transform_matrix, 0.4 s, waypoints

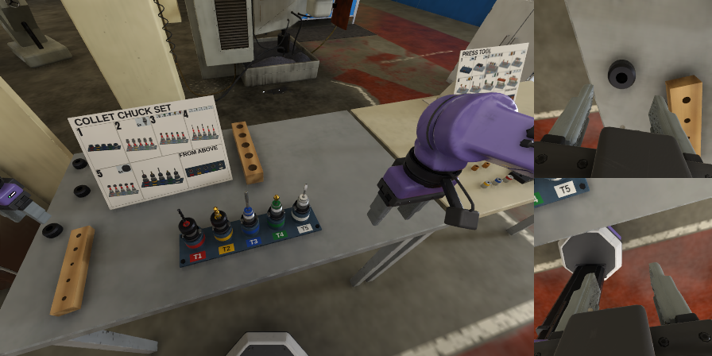R 356 -247 1104, 1 0 -100, 19 -98 0, 59. L 440 660 954, 0 0 -100, -8 -100 0, 66. Base. Head 0 49. Camera 129 0 1471, 66 0 -75, 0 -100 0
right matrix: 0.981 0.192 0.007 0.356 0.192 -0.981 0.000 -0.247 0.007 0.002 -1.000 1.104; gripper: 0.059
left matrix: 0.997 -0.080 -0.005 0.440 -0.080 -0.997 -0.002 0.660 -0.005 0.002 -1.000 0.954; gripper: 0.066
base: 0.000 0.000 0.000
head: -0.001 0.849

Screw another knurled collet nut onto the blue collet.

right matrix: 0.981 0.193 0.006 0.356 0.193 -0.981 0.000 -0.248 0.006 0.001 -1.000 1.104
left matrix: 0.998 -0.068 0.002 0.439 -0.068 -0.998 0.004 0.665 0.002 -0.004 -1.000 0.905
